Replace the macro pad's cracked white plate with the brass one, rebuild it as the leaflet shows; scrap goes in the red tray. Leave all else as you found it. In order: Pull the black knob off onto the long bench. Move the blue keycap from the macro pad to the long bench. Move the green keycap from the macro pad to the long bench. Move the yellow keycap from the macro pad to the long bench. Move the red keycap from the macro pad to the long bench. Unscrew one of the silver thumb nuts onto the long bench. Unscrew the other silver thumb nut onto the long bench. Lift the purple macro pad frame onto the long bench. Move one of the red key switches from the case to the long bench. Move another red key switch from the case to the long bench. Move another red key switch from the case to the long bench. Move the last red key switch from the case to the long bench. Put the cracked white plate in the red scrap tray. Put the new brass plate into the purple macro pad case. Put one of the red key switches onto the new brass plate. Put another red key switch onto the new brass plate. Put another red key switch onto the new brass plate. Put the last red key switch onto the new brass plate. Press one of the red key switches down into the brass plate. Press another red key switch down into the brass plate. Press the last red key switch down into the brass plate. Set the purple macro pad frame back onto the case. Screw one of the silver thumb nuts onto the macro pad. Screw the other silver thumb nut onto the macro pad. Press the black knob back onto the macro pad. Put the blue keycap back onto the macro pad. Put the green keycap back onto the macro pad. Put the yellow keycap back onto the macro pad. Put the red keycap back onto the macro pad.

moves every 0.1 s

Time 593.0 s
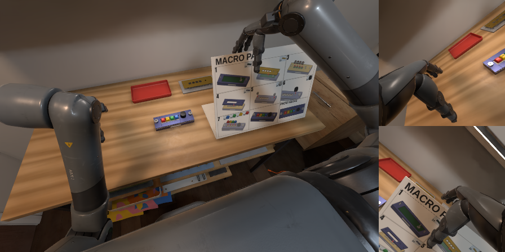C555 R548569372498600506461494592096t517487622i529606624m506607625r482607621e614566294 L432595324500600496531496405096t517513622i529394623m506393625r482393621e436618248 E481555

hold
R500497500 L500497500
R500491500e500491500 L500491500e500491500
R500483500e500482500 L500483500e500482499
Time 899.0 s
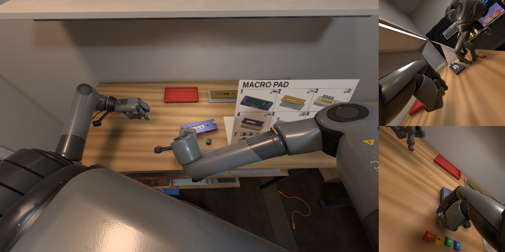C556 R497644328501600506503494600007t516533623i524556625m506556624r486543556e578561293 L452633354549587507414550492000t523456581i523453624m506456575r487459567e409610267 E522556

hold
R500501500
R500502500
R500502500
R500501500
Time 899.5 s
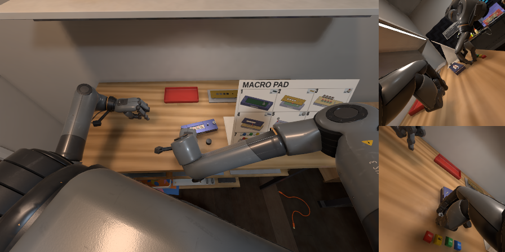C556 R497645328501600506503494600007t516533623i524556625m506556624r486543556e578562293 L452633354549587507414550492000t523456581i523453624m506456575r487459567e409610267 E522556

R500501500
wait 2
Rt502507498i500495498
Rt501502500i500498500m500499500
Rt500499500i500501500m500501500
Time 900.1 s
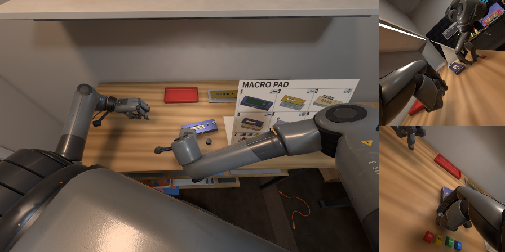C556 R497645328501600506503494600007t516532623i524556625m506556624r486543556e578562293 L452633354549587507414550492000t523456581i523453624m506456575r487459567e409610267 E522556

Rt500499500i500501500m500502500
Rt500499500i500502500m500503500
Rt500498500i500503500m500503500
Rt500496500i501505500m500504500
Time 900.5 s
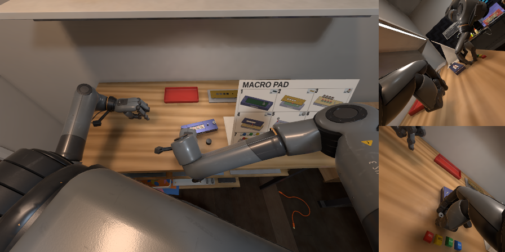C556 R497645328501600506503494600011t516530624i524558625m506559625r486543556e578562293 L452633354549587507414550492000t523456581i523453624m506456575r487459567e409610267 E522556

Rt500495500i501506500
hold
Rt501497499i500503500m500501500
Ri500502500
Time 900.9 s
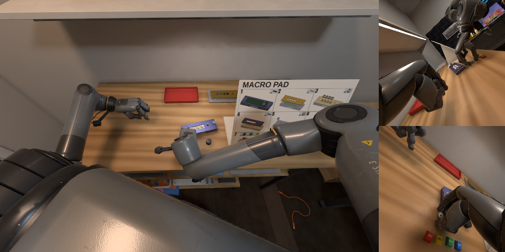C556 R497645328501600506503494600020t516526624i525563625m506562624r486543556e578562293 L452633354549587507414550492000t523456581i523453624m506456575r487459567e409610267 E522556

Rt500500499
Rt500503500
Rt500504501
Ri500500501
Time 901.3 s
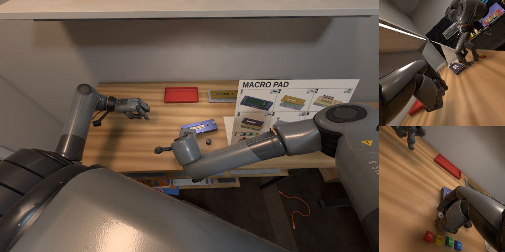C556 R497645328501600506503494600018t516528623i525563625m506562624r486543556e578562293 L452633354549587507414550492000t523456581i523453624m506456575r487459567e409610267 E522556

R500499500i500499500
R500495500
R501489500500501500500i500500499m500502500r500499502e501491502
R503483502500502500500i500502500r500499505
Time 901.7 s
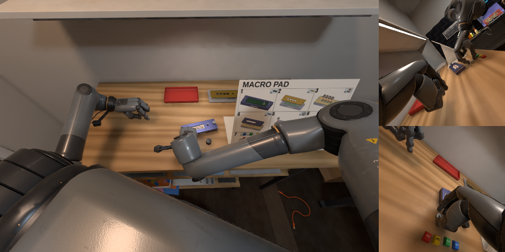C556 R497643328501600506504494600017t516529624i525563625m506562624r486542557e578560294 L452632354549587507414550492000t523456581i523453624m506456575r487459567e409610267 E522556

R506480505500504500500r500497506
R511484508500509500500i500501500r500498506
R516489511500513499500r500499505
R519492513500515499500r500500504
